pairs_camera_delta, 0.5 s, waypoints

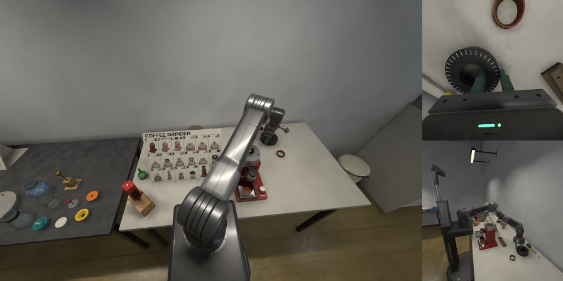R 398 -2 1073, 0 69 73, -57 59 -56, 32. Base. Camera 817, 0 -69 -73

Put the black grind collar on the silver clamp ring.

position x=-47 y=-87 z=-174 grip=-9 | base forward=+0 left=+0 turn_left=+0.0
